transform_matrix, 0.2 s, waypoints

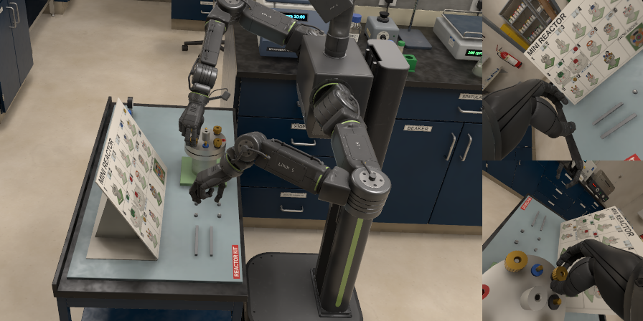R 449 40 166, 0 -2 -100, 36 93 -2, 26, tips 12 20 104, 20 58 105, 5 58 105, -8 34 56, -18 33 50. L 408 372 206, 0 0 -100, -100 0 0, 33, tips 12 -17 104, 20 -62 106, 5 -62 105, -8 -34 55, -18 -33 50. Base. Camera 452 1534 1146, -8 -82 -57, -100 4 8
right matrix: -0.932 0.363 -0.003 0.449 0.363 0.932 -0.016 0.040 -0.003 -0.016 -1.000 0.166; gripper: 0.026; thumb: 0.012 0.020 0.104; index: 0.020 0.058 0.105; middle: 0.005 0.058 0.105; ring: -0.008 0.034 0.056; little: -0.018 0.033 0.050
left matrix: -0.001 -1.000 0.000 0.408 -1.000 0.001 0.001 0.372 -0.001 0.000 -1.000 0.206; gripper: 0.033; thumb: 0.012 -0.017 0.104; index: 0.020 -0.062 0.106; middle: 0.005 -0.062 0.105; ring: -0.008 -0.034 0.055; little: -0.018 -0.033 0.050
base: 0.000 0.000 0.000

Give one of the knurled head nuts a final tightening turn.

right matrix: -0.967 0.254 0.008 0.450 0.254 0.967 -0.001 0.040 -0.008 0.001 -1.000 0.168; gripper: 0.018; thumb: 0.012 0.024 0.104; index: 0.020 0.054 0.105; middle: 0.005 0.054 0.105; little: -0.018 0.033 0.049
left gripper: 0.032; thumb: 0.012 -0.016 0.104
